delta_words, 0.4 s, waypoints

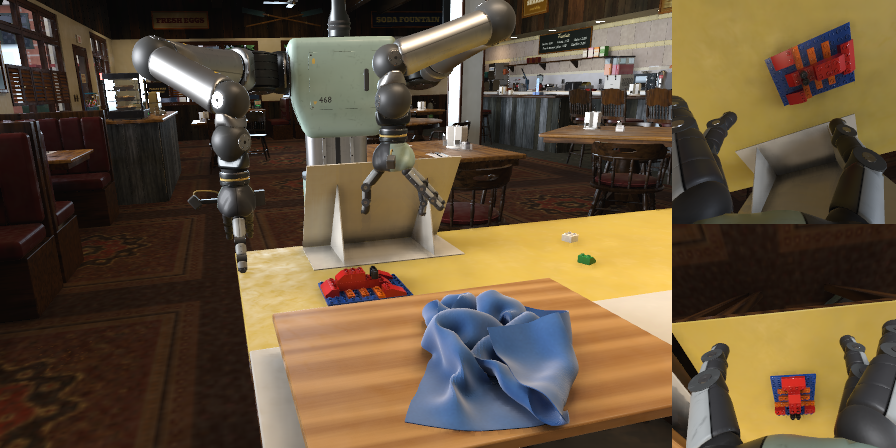R -210 328 996, 0 100 0, -21 0 98, 126, tips 0 -76 145, 23 102 129, 0 73 147, -23 102 129. L 120 261 1083, 0 100 0, -97 0 24, 110, tips 0 64 145, 23 -102 129, 0 -63 147, -23 -102 129. Base. Camera 450, -1 26 97, 100 3 0

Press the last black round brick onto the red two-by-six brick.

R right 0 tipaway 0t500501500i500500500m500500500r500500500 L right 0 open 16t500511500i500500500m500489499r500500500 B500500500
